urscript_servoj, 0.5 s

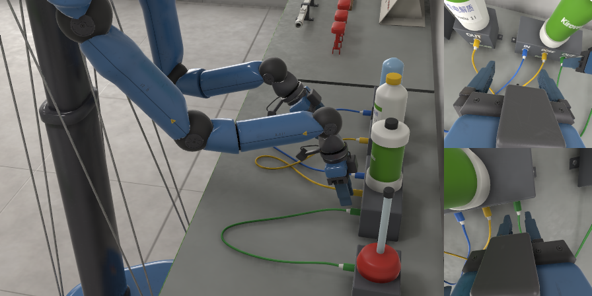R joints -20 28 67 -6 -79 21, 635 -35 896, 28 0 -96, -1 -100 0, 30. L joints -11 -2 113 -8 -69 11, 562 151 975, 68 0 -73, 0 -100 0, 94. Torso joints 759. Base. Camera 663 -1331 1909, -22 80 -56, 97 24 -3
servoj([-0.3510, 0.4920, 1.1641, -0.0975, -1.3868, 0.3672]) # right
rq_move(173) # right
servoj([-0.1932, -0.0302, 1.9686, -0.1410, -1.2052, 0.1953]) # left
rq_move(0) # left
set_torso([0.759])
set_base([0.000, 0.000, 0.0000])

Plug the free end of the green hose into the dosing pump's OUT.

servoj([-0.4073, 0.3065, 1.6259, -0.1118, -1.6711, 0.3910]) # right
rq_move(6) # right
set_base([0.000, 0.000, -0.0001])
